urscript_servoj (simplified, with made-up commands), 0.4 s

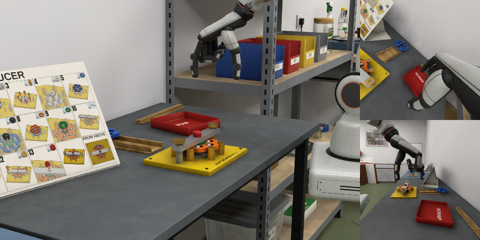R joints 23 -20 125 3 47 -37, 490 -118 202, -1 0 -100, 99 -11 -1, 75, tips 22 0 177, 21 132 178, 8 62 106, -14 57 94, -30 56 84. Torso joints 450. Base. Camera 159 1693 501, 23 -94 -24, -97 -24 0
servoj([0.3965, -0.3458, 2.1873, 0.0499, 0.8145, -0.6428])
rq_move(114)
set_thumb([0.022, 0.000, 0.177])
set_index([0.021, 0.132, 0.178])
set_middle([0.008, 0.062, 0.106])
set_ring([-0.014, 0.057, 0.094])
set_little([-0.030, 0.056, 0.084])
set_torso([0.450])
set_base([0.000, 0.000, 0.0000])

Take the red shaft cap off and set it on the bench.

servoj([0.0658, -0.3705, 2.2650, -0.4084, 0.7335, 0.1561])
rq_move(165)
set_thumb([0.022, 0.019, 0.177])
set_index([0.021, 0.112, 0.176])
set_ring([-0.014, 0.056, 0.095])
set_base([0.000, 0.000, -0.0001])
